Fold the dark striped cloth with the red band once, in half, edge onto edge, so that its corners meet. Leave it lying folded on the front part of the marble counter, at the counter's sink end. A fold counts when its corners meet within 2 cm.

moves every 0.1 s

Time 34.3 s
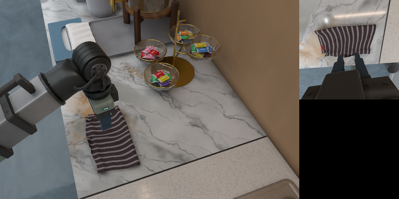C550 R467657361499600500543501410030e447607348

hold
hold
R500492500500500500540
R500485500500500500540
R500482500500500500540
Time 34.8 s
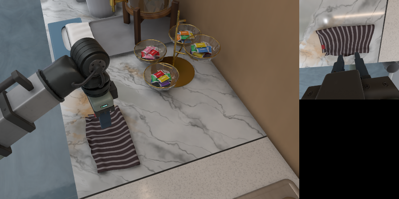C550 R467654361500600500544500410030e447604348

R500483500500500500540
R500486500500500500540
R500490500500500500540
R500495500500500500540
R500499500500500500534
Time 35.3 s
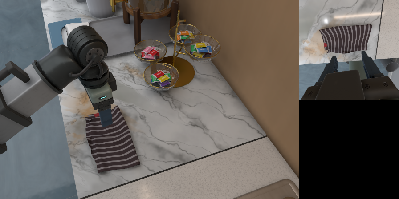C550 R467647361500600500544500410069e447599349

R500500500
hold
hold
hold
R494508507500508500460
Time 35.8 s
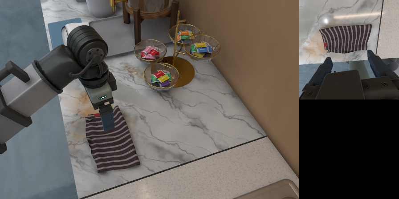C550 R467647361500600500544500410094e447599349

R487518515500516500460
R481526520500519500460
R477532524500520500500
R477535524501519500463
R478537523501520500500
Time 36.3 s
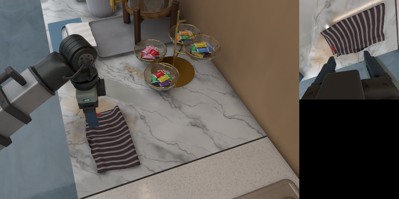C550 R458660371500600499514499401076e438612357

R481539520501520500500
R483540518500518501500
R488534512500512501500
R493527507501507500500
R497519503
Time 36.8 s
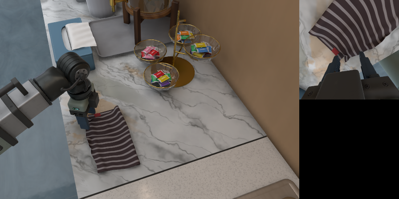C550 R449680380500600500484500401052e431628363

R499512502
R500505501
R500501500500500500490
R500501500500500500490
R500501500500500500490
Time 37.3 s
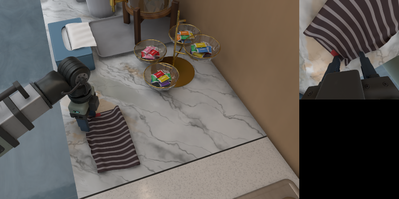C550 R448684381500600500482500402049e430631364

R500501500500500500490
R500501500500500500491
hold
hold
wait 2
R500497499
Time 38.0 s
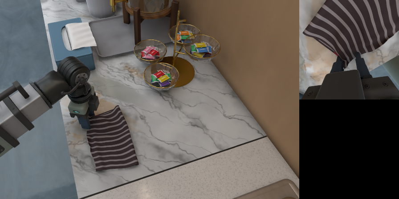C550 R448684381500600500482500402034e430631364

R500492499500499500503
R500482500
R501472500500499500540
R503463497500492500540
R507457493500483500540
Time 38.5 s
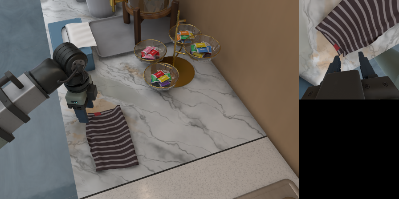C550 R449672380500600500488500401049e431620363

R514459487500480500540
R521465481499480501536
R527473475499479501500
R530481472500479500500
R526489476500480499500
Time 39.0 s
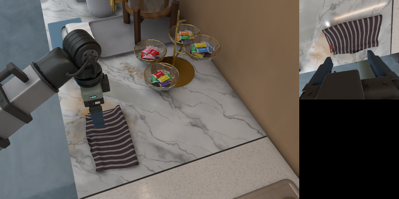C550 R462654367500600501531501405094e442606355

R520494482500481499500
R510498491499488500500
hold
R500501500
hold
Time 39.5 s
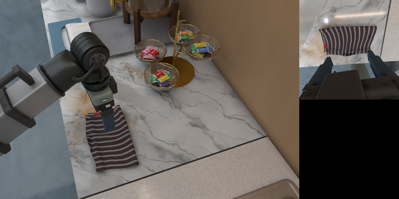C550 R466653364500600500544500410094e447604351

R500500500
hold
R499503505500492500464
R497509514500477499500
R494516524500466499500
R492521531499464498500
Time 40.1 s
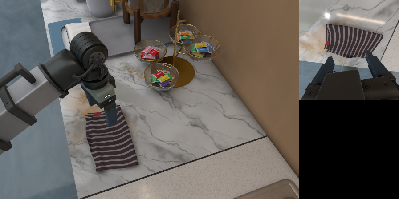C550 R465657370501600500569499427080e445607356

R492526534499464498500
R492529534499463499500
R493531530500464499500
R494534528500463499500
R495532521500469499500
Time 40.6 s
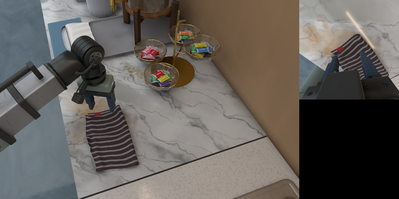C550 R461674387504600500599496488058e440621371

R497529513500479499500
R498521506500489499500
R500514502500496500500
R500507501
R500503500
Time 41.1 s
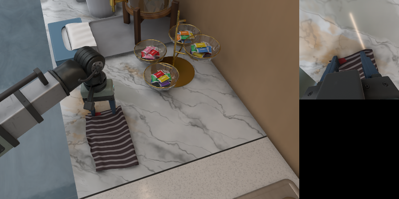C550 R460684391505600500599495509058e439630374

R500501500500500500518
hold
hold
hold
hold
hold
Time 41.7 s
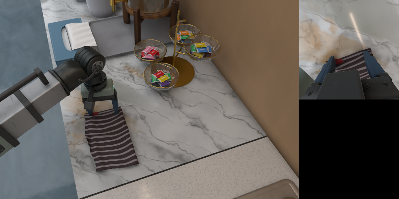C550 R460684391504600500599496510075e440630374

R500499500
R500495500
R500487500
R500477500
R501467497500509500518
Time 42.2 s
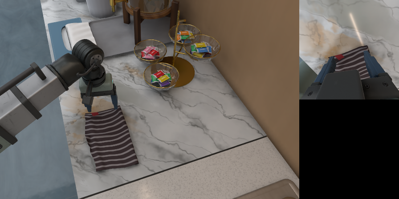C550 R460676391505600500600495508076e439625374

R502458493501525501500
R504456485501536501500
R506460476501540501500
R509468467501540502500
R512476459501540502500
